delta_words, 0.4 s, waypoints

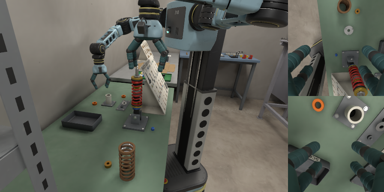R -255 353 942, 4 100 -8, 94 -1 35, 47, tips 19 -32 131, 19 31 131, -19 32 131, -19 -32 131. L 14 118 517, 0 100 0, -96 0 26, 77, tips 19 47 131, 19 -47 131, -19 -47 131, -19 47 131. Base. Camera 511, 1 40 92, 100 -3 0

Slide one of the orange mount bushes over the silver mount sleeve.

R left 69 down 103 away 69 tipaway 5 cw 25 tipleft 1 open 1t500500500i500500500m500500500r500500500 L right 0 tipaway 0 close 1t500500500i500500500m500500500r500500500 B500500500
